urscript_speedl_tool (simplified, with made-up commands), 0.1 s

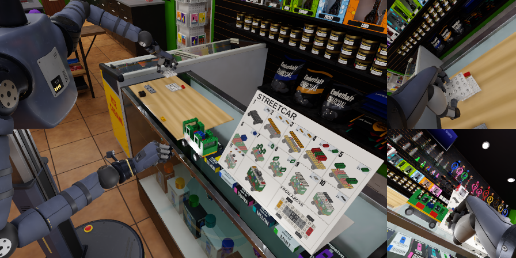R -77 602 697, 77 50 39, 44 -87 23, 0, tips 21 44 80, 18 47 124, 6 43 74, -10 40 66, -22 39 60. L -141 577 1350, 0 100 1, -85 1 -53, 30, tips 16 -16 108, 16 -78 108, 6 -44 66, -10 -41 60, -21 -40 54. Base. Camera 674, 0 58 82, 100 0 0

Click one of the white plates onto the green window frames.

right: speedl(in_tool([0.000, 0.000, 0.000, 0.00, 0.00, 0.00]), a=5)
right: rq_move(255)
right: set_thumb([0.000, 0.000, 0.000])
right: set_index([0.000, 0.000, 0.000])
right: set_middle([0.000, 0.000, 0.000])
right: set_ring([0.000, 0.000, 0.000])
right: set_little([0.000, 0.000, 0.000])
left: speedl(in_tool([0.227, 0.068, -0.027, -0.01, 0.07, 0.05]), a=5)
left: rq_move(185)
left: set_thumb([0.000, 0.000, 0.000])
left: set_index([0.000, 0.000, 0.000])
left: set_middle([0.000, 0.000, 0.000])
left: set_ring([0.000, 0.000, 0.000])
left: set_little([0.000, 0.000, 0.000])
set_base([0.000, 0.000, 0.00])
